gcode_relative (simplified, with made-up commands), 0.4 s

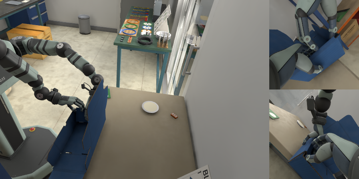R 550 -30 906, 48 9 -87, 85 17 49, 38, tips 11 12 104, 18 65 105, 3 61 105, -11 60 103. L 611 -32 873, 1 -11 -99, -5 99 -11, 45, tips 12 -13 104, 18 -69 105, 4 -70 105, -10 -68 102. Base. Camera 928 -666 1628, -10 78 -62, 98 20 9

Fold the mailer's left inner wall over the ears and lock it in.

T1 G91 G1 X3.5 Y0.3 Z11.1 A0.0 B0.0 C0.0 S41.0
T1 M100 (thumb) 0.3 -2.3 1.0
T1 M100 (index) 0.0 1.1 0.0
T1 M100 (middle) 0.0 1.8 0.0
T1 M100 (ring) 0.0 2.5 0.0
T2 G91 G1 X0.5 Y0.0 Z-0.3 A0.0 B0.0 C0.0 S41.7
T2 M100 (thumb) 1.1 -0.4 1.1
